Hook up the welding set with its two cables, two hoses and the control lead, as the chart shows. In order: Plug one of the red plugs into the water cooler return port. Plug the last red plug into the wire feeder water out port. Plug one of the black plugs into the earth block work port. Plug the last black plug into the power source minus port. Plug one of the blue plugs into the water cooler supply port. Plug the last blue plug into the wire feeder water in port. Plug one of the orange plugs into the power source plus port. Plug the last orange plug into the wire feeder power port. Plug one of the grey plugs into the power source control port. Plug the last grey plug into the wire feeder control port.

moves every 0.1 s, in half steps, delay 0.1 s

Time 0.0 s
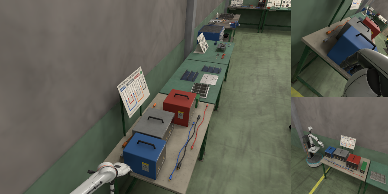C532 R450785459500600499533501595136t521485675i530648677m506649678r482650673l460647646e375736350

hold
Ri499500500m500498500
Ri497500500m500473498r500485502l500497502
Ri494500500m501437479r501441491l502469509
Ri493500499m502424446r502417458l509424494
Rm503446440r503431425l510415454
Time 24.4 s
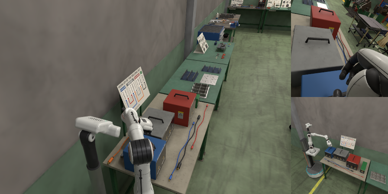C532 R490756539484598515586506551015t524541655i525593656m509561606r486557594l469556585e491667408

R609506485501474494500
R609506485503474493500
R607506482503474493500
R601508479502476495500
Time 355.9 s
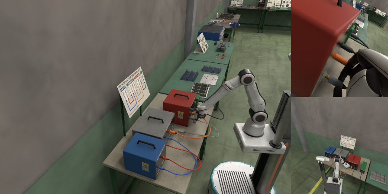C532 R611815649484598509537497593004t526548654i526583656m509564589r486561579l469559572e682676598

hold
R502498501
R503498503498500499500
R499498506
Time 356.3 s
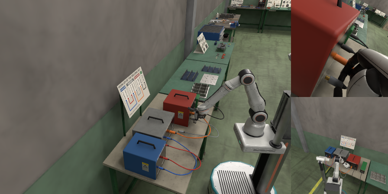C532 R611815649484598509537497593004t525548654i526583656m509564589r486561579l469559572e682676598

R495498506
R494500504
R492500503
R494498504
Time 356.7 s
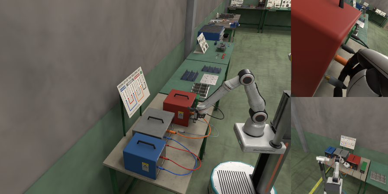C532 R610815650485598508537498593004t525548654i526583656m509564589r486561579l469559572e681676599

R493498506
R491498505t502511495i502489494
Rt503513494i503487493
R501498498t504516493i503484492
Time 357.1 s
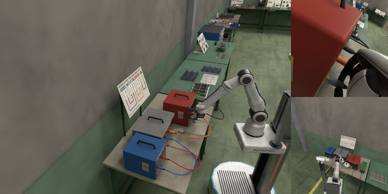C532 R610815651485598509537498593004t524548654i526583656m509564589r486561579l469559572e680677599

hold
Rt502515494
hold
hold
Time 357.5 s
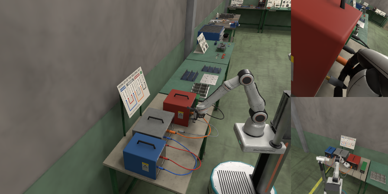C532 R610815650485598509537498593004t525548654i526582656m509564589r486561579l469559572e680676599

hold
R500498500t502511496i502488494m500501498r499501498l500501499
R497498501t501508497i501491496
R496500500m500500499r500501499
R495500502502498501500t501510496i502489495m500500501
Rt502512495i503487493r500500501l501499501
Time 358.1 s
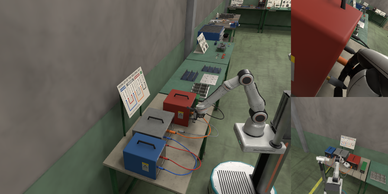C532 R609815650485598509537498593005t525548654i526583656m509565587r485562578l468560571e680677599

Rt502515494i503485492m500500501
Rt502516493i503483491
Rt503518492i503482490
Rt503519491i504481489
R495498502
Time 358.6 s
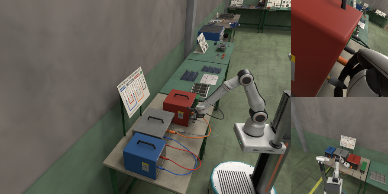C532 R609815651484598509536497593004t525548654i526582656m509564588r486561579l468559572e680677599

R490498502
R488498503
R488498503
R485496504
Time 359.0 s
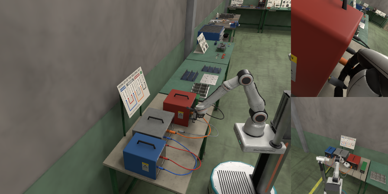C532 R608815651484598509537497593003t524549653i526583656m509564588r486561579l468559572e679677599

R482496505
R482498505
R480498506
R477498507
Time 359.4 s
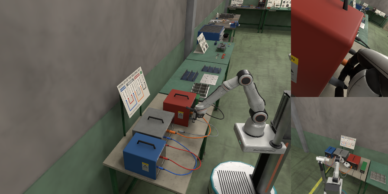C532 R608815651484598509537497593003t523549653i526583656m509564588r486561579l468559572e679677599

R474496508
R474496508
hold
hold
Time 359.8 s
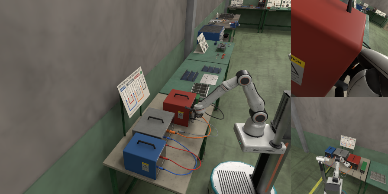C532 R605815652484598509537497593003t523549653i526582656m509564588r486561579l468559572e677678600

R496498500
R498498499t503519491i503481490
hold
hold
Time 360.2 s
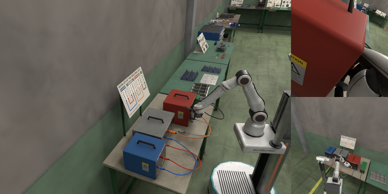C532 R605815652484598509536497593003t523549653i526582656m509564588r486561579l468559572e677678600

hold
Rt501510496i502490495
Rt500500499i500499500
Rt500499500i500501500
Rt500499500i500501500
Rt500499500i500501500
Rt501498500i500502500
Rt501497500i500502499
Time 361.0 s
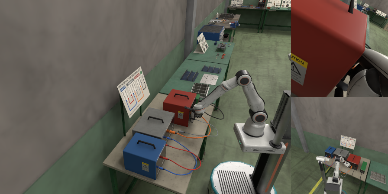C532 R604815652484598509536497593007t523546654i525585656m509564588r486561579l468559572e677678600

hold
Rt500499500i500502500m500499503r500499502l500499502
Ri499502501m500499508
R508500497500504500500t500500501m500499508r500497508l501497507
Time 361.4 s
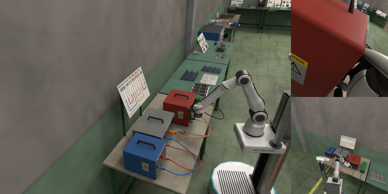C532 R604815652484598509536497593011t524544653i525588656m509564590r486561580l468559573e677678600

R517500492501510503500t501500501m500500509r500498505l501499504
R525500487502516505500m500499508r500498509l502498507
R528498486502518505500m500500503r500499507l501499506
R520500489502512505500m499500503r500499506
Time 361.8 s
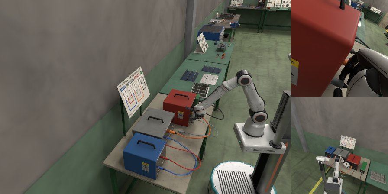C532 R608815650483598512544497590011t524544654i525589657m509562602r486558589l469556581e678678599

R510500493501506503500m499500503
R504500500m500500503r500500501l501500501
Rm500500502
hold
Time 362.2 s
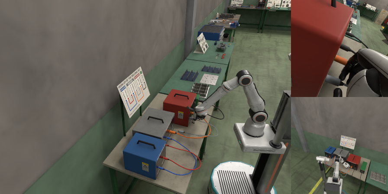C532 R609815650481597513548497588011t524544654i525590657m509562604r486557593l470555584e678677598

Rm500500501
Rt500505500i501495500
hold
Ri501495500
Rt500502500i500499500
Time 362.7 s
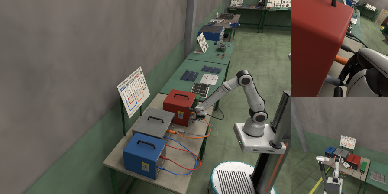C532 R609815650482597513548497588004t525548654i525586657m509562605r486557593l470555584e678677598

Rt500502500
Rt500498500i500498499
Rt500504497i501492496m500500498r500500498l500500498
Rt501507496i502489495m500499495r500500496l501500496
Rr500500496
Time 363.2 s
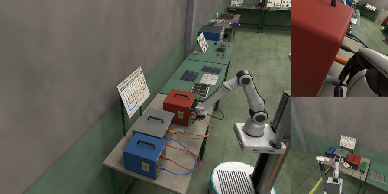C532 R610815650482597513548497588002t524549654i526583656m509562604r486557592l470555583e678677598

Rt501508497i501491496m500500495r500500496l501501496
Rt501510496i501490495m500500495r500500496l501501496
Rt501512495i502488494r500501496
Rt502513494i502487493m500500496r500501496l500501497
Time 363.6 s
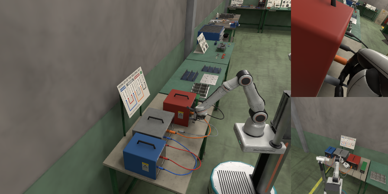C532 R610815650482597513548497588000t523551653i526581655m509561597r486557587l470556578e678677598

Rt504515493i503484492m500500496r500501496l500501497
R491498500t504517492i503483491m500500496r499501496l500501497
R488498501t504517492i503484492m500501496r499501497l500501497
R486496502t504516493i503484492r499501497
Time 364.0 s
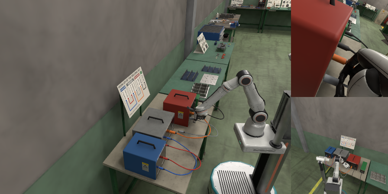C532 R611816649482597513549497587000t524556652i529577654m509561592r486558582l470558574e678677598

R481494503t503516492m500502498r500502498l500501499
Ri503483491m500502499l500501499
R483494503t504516492r500502499
R482494505
R480494506t504517492
R479496508i504482491
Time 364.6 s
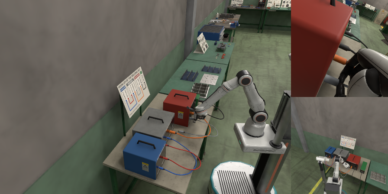C532 R610815649482597513549497587000t523557652i526577654m509564589r486561579l469559572e678678598

R476496509
R476498509i504481490
R474498510
R470498508
R497502501500500500500
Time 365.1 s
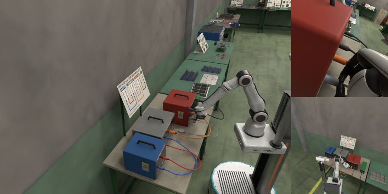C532 R610815649482597514549497587000t522557653i526577655m509564589r486561579l469559572e677678598

hold
R497502503t505517491
hold
hold
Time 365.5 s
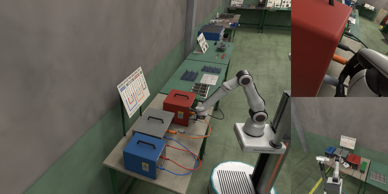C532 R610815649481597514550497587000t523557653i527576655m509564589r486561579l469559572e678678598

hold
hold
R497500503
R497500501
hold
R500500500
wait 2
R502500501
R503500499
hold
R504500500t504514493i503485492m500500499r499501499
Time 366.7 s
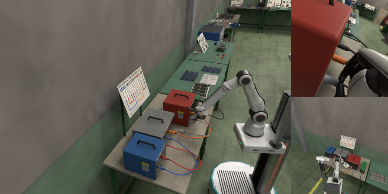C532 R610815649482597514549497587000t523557653i527576655m509564589r486561579l469559572e678677598

R505500498
R505500498t504516492i503483491
R505500498t504518490i503482489
R507500499i503481489m500500501
hold
R508500497
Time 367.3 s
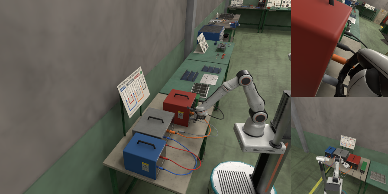C532 R611815649482597514549497587000t524557653i528575655m509564588r485561579l469559572e678677598

Rt504518491
hold
hold
R503498499
hold
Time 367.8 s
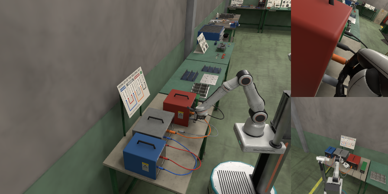C532 R611816649482597514549497587000t523557653i527574655m509564589r485561579l469559572e678677598

hold
hold
R502498501500500500500
hold
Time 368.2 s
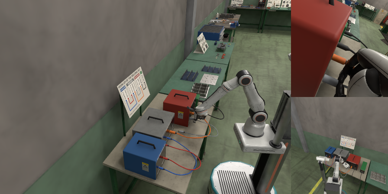C532 R611815649482597514549497587000t523557653i527574655m509564589r485561579l469559572e678677598

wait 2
Ri503483490r500500501
Rt503509494i501492494m500499504r500499502l501499502
Rt502494501i499507499m500499508r500498505l501498504
Rt501485502i498517502m500498512r500497512l501497510
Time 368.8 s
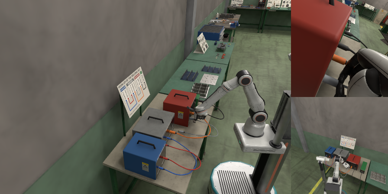C532 R611815650482597514550497587000t523557653i527575655m509563591r485560581l469559573e678677598

Rt501484502i497518502m500499507l501498507
Rt500485502i498512502
Rt500495500i499503500m499500503r500500503l500500502
Rt501500500m499500505l500500502
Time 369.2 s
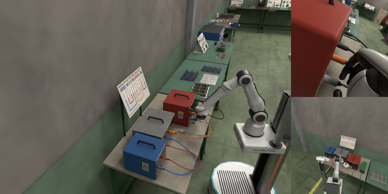C532 R611815649482597514549497587017t524539655i524593657m509562600r486558592l469556581e678677598

Rt500502500i500499500l500500503
Rt500502500r500499501l501500502
hold
hold
R509490495t500497500i500502500
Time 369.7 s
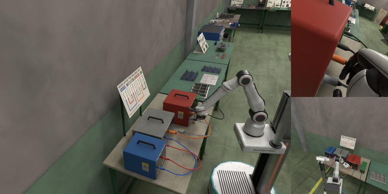C532 R611815649482597514549497587015t524541655i524593657m508561605r486557594l470556584e678677598

R515480491
R518462488
R516450483
R511440465500498500500
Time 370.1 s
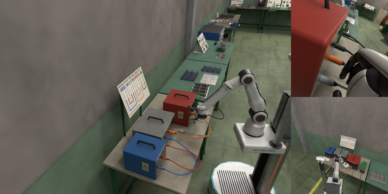C532 R613811648482597514549497587018t524538655i524595657m508562605r486557594l470556584e683675597

R503440444500496500500
R481460426500494500500
R453486420498492499500
R425506433498492499500
